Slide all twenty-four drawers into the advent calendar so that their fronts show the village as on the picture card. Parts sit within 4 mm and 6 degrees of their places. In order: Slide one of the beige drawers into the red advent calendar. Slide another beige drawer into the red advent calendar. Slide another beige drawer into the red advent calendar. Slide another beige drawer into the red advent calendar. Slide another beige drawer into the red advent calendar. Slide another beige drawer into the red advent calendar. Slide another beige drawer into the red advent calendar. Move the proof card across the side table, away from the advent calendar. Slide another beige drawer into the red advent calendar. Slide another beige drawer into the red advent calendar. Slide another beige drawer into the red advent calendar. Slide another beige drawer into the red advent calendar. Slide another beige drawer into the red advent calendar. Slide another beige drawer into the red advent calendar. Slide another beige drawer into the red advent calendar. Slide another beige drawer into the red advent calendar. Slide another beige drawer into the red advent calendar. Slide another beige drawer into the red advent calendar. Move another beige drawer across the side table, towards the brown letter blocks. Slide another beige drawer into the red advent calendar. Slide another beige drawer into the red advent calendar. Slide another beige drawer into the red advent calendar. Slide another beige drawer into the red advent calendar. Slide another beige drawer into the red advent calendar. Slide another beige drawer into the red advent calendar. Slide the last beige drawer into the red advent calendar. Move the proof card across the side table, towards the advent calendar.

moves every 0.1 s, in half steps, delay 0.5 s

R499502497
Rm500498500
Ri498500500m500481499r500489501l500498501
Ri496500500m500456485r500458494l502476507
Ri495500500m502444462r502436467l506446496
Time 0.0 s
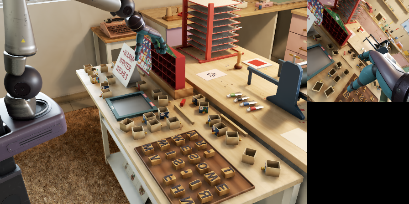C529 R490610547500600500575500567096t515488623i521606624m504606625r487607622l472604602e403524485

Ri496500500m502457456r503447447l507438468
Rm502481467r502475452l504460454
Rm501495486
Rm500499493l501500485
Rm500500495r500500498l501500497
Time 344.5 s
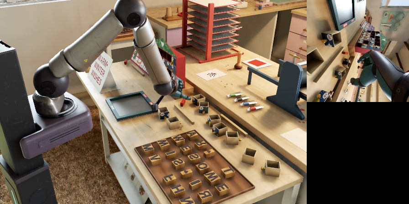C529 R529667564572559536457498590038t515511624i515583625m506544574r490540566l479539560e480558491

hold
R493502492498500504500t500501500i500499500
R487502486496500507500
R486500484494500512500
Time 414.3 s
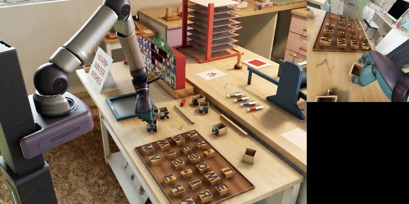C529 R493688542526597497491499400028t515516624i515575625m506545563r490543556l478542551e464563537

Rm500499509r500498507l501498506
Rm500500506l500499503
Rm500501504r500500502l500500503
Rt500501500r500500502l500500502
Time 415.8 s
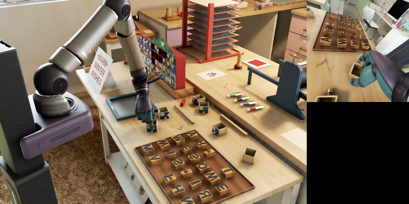C529 R493688542526597497491500400040t515509625i515585626m506544574r490541566l479540559e464563536

R571476462501474521500t500499500i500502500m500500501r501500500l500499501
R581482456499470524500i500503500r500500501
R591484450497468523500m500500501
R594488447496468525500e527494447
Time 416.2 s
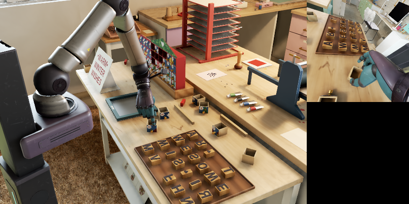C529 R496680540521598499496499400038t515511625i515583626m506544574r490540566l479540559e464557530

R597492446494468524500
R596498448494468524500
R595502450493468523500
R596502452491468522500
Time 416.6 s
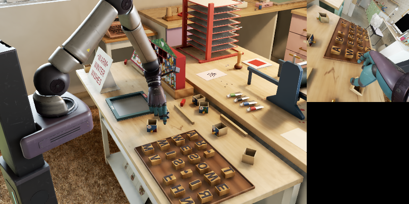C529 R508676533508600501513500401039t515510625i515584626m506544575r490540566l479539560e469555521

R598500453491468522500
R597498451488468523500
R595500445488468523500
R593500444487468520500
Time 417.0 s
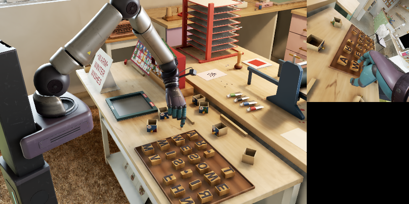C529 R524675525493600498531500405039t515510625i515584626m506544574r490540566l479539560e475558513

R589502449486468520500
R589500453486466520500t500501500
R590500451484468519500
R592498452484468519500e526550493
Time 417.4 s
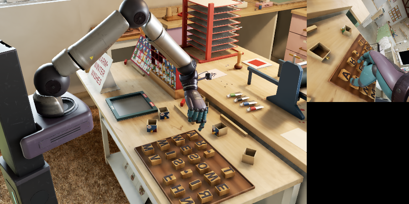C529 R540675516481597489548500412039t515510625i515584626m506544574r490540566l479539560e483565508

R591502454483468516500
R588502459484470514500
R582504463483472512500
R575504467483474512500
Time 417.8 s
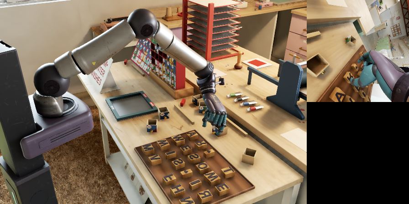C529 R556675507472593477564500423038t515510625i515584626m506544574r490540566l479539560e489574504

R570506468484476510500
R562508471487478509500
R553510471487480507500
R542516474488484505500
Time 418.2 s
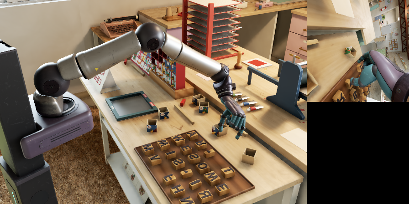C529 R571675499468587463576500435038t515511625i515584626m506544574r490540566l479539560e493586504

R533522479492486503500
R523528485495490502500
R513530491
R506526496
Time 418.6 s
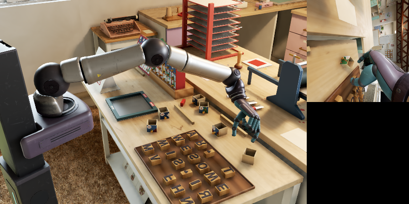C529 R582676493468581451584501446038t515511625i515584626m506544574r490540566l479539560e496599504

hold
hold
hold
hold
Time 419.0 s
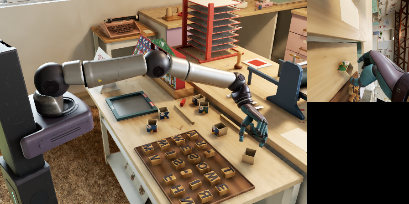C529 R587679490470579446587500451038t515511625i515584626m506544574r490540566l479539560e497608504

hold
hold
R499500502
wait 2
R497500501
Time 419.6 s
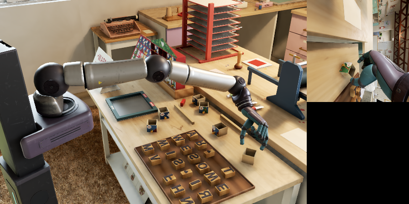C529 R587681490470579446588500452038t515511625i515584626m506544574r490540566l479539560e497611505

hold
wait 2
R496514500
R494526499
R494538499
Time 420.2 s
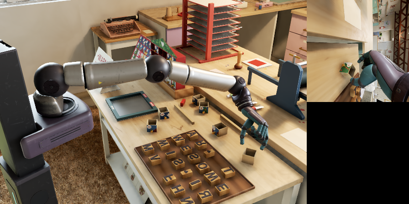C529 R587681490470579446588500452038t515511625i515584626m506544574r490540566l479539560e497611505

R495538497
R496534498
R499526497
R498518499
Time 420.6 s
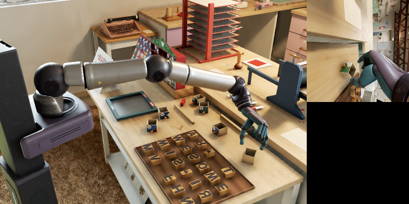C529 R587683490470579446588500452038t515511625i515584626m506544574r490540566l479539560e497612505

hold
hold
hold
Rt500504500i500496500
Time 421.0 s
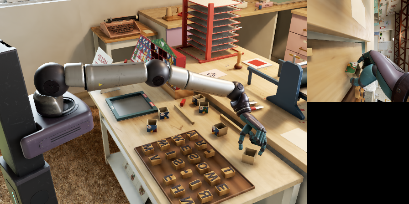C529 R586689490470579446588500452038t515511625i515584626m506544574r490540566l479539560e497617505

hold
Rt500504500i500496500
Rt500504500i500495500
Ri500495500
Rt500504500i500495500
Rt500504500i500494500
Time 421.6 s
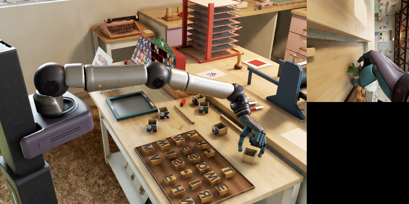C529 R586690490470579446588500452036t515512625i515582626m506544574r490540566l479539560e497618505

Rt500504500i500494500
Rt500501500i500498500
Rt501505499i501494499m500500499r500500499l500501499
Rt500510498i501490498m500500497r500500497l501500497
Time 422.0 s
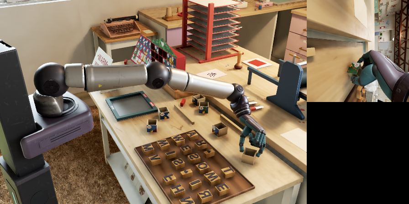C529 R586690490470579446588500452028t515517625i515576626m506543574r490540566l479539560e497618505

Rt501512498i501488498
Ri501489498m500500497r500500497l501500497
Rt501513498i502487497m500500497r500500497l501500497
Rm500500497
R498494499m500500497r500500497l500500498
R494482499500498500500i501488498m500500497r500501497l500500498
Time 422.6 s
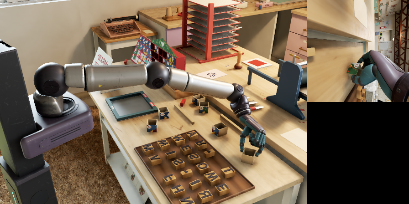C529 R586690490470579446588500452025t515519624i515573626m506543572r490540564l479539558e497618505

R490466502500496500500
R482452504500492500500m500500497r500501497l500501498
R473448513500486500500e490376502
R462450526500480500500
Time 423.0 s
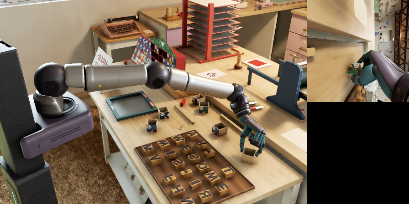C529 R586690490470579446588500452024t515518624i516572625m506544568r490540561l480539555e497617505

R449460543500474500500m500501498r500501499l500501499
R436468555500468500500
R428478567500464500500
R423484571500464500500m500501499r499501499l500501499
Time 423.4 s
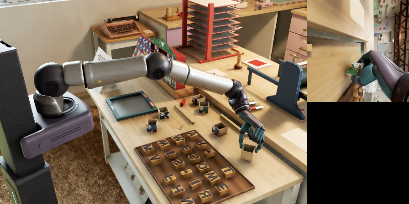C529 R584683491473579445590500456024t515519624i515573626m506544565r490541557l479540552e497603504

R423488576500464500500
R425490576499466502500
R427490577499466502500
R428492576500466500500
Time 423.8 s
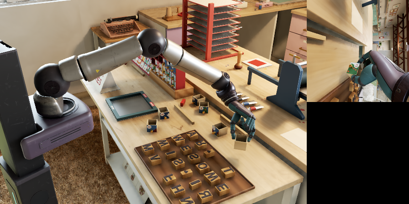C529 R575677499483579441596500472025t515519624i515573626m506545563r490542557l479541551e492583507

R429494574500466500500
R428498571500466500500
R428498571500466500500
R428496576500466500500
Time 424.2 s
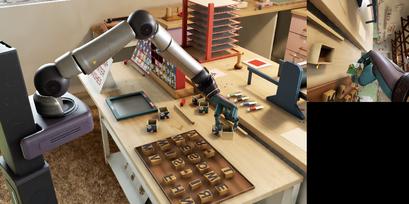C529 R564675512496578438600500493025t515519624i515573626m506545563r489542556l478542551e485571512

R431494579500466500500
R431496579499466502500
R433496578499466502500
R432496580500466500500
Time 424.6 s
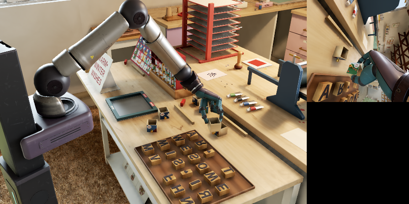C529 R552674525508578438599499513025t515519624i515573626m506545563r489542556l478542551e478564517

R434494581500466500500
R434496581500466500500
R435496579500466500500
R433496578500466500500
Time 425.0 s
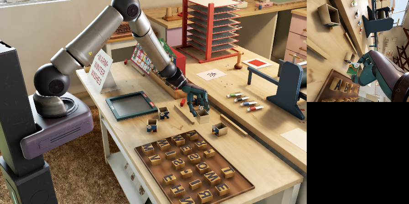C529 R541673539520578441595500533025t515519624i515573626m506545563r489542556l478542551e472559522

R435494579500466500500
R434492581500466500500
R436492582500466500500
R437496580500466500500
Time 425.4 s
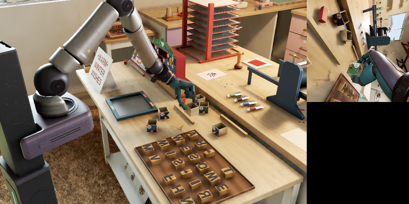C529 R531671553532578446586500551025t515519624i515573626m506545563r489542556l478542551e467557526

R437498580500466500500
R439498581500464500500
R440496582501464498500
R445494582501466498500
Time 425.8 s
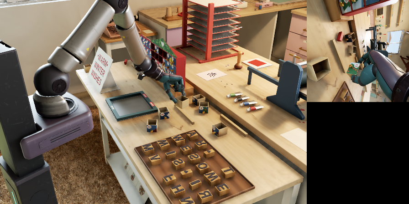C529 R521670568542578453574500567025t515519624i515573626m506545563r489542556l478542551e462555529

R448494581500466500500
R452494581500466500500
R454496582500464500500
R453498584500466500500
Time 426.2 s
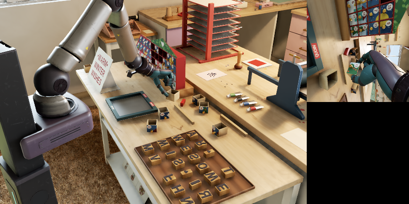C529 R511669582551577463559500581025t515519624i515573626m506545563r489542556l478542551e458554533

R452498586502466501500
R451500587503466499500
R451500587503464499500
R452500586501464498500e493508514
